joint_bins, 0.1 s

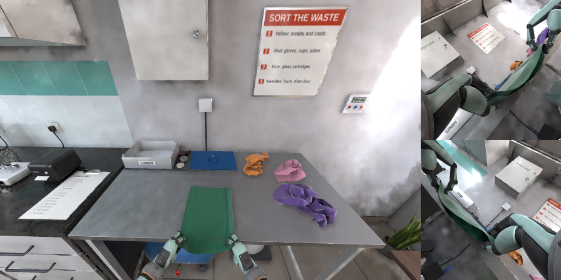R joints -10 21 -39 116 -48 -23 69, 369 -63 6, 66 28 -69, 64 27 72, 3, tips 13 31 105, 18 47 106, 3 47 105. L joints -18 20 -26 118 -13 -10 28, 370 117 9, 66 -28 -69, -64 27 -72, 1, tips 14 -33 103, 18 -46 105, 4 -48 105. Torso joints 333. Base. Head 2 27. Camera 105 2 599, 87 2 -49, 3 -100 0

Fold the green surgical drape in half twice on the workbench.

128 128 128 128 128 128 128 0 128 129 128 128 127 127 128 127 128 128 128 128 128 128 128 128 0 128 128 128 128 128 128 128 128 128 128 128 128 128 128 128
